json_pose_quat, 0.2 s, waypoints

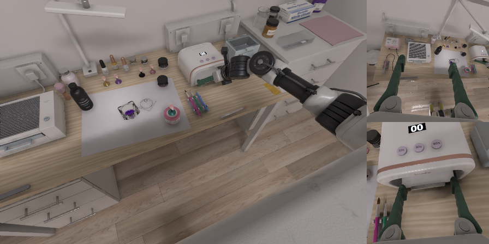R 755 -426 29, 65 0 -76, 0 -100 0, 124. L 542 404 496, 71 -17 -68, -15 -98 8, 124. Camera 194 -28 648, 51 -22 -83, -40 -92 0
{"right": {"position": [0.755, -0.426, 0.029], "rotation": [0.001, -0.938, -0.001, -0.346], "gripper": 0.124}, "left": {"position": [0.542, 0.404, 0.496], "rotation": [0.069, 0.915, -0.055, 0.394], "gripper": 0.124}}

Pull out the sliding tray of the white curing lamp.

{"right": {"position": [0.756, -0.426, 0.028], "rotation": [0.000, -0.937, -0.001, -0.348], "gripper": 0.089}}
